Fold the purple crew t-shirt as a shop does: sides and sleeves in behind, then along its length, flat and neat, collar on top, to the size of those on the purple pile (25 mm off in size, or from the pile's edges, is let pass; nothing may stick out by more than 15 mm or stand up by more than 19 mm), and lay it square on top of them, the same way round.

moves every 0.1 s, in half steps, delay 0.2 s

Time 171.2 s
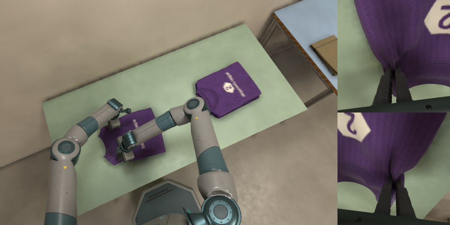C571 R415794284457588481541500409010e521708322 L396802331466593485541500409008e391693275

hold
L499498496
R499498496 L496498495
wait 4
L500498497500500500514
L500498497500500500512
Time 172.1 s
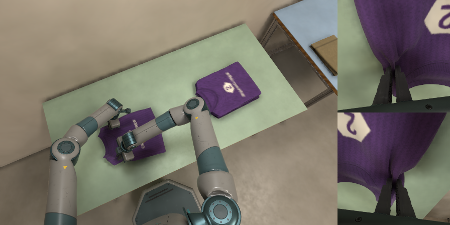C571 R415794284457588481541500409010e521708322 L396802331466593485541500409008e391693275

hold
L502498496500500500497
L500498497500500500490
hold
L499498496500500500521
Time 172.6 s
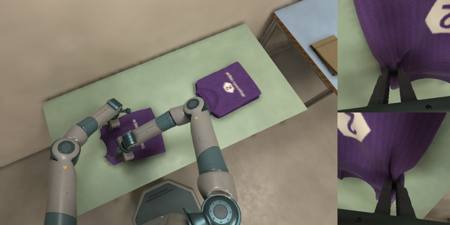C571 R415794284457588481541500409010e521708322 L396802331466593484541500409018e391693275

L496496495
L496486493502496496500
L496470493501490492500
L498458491501482486500
L498452491500476482500
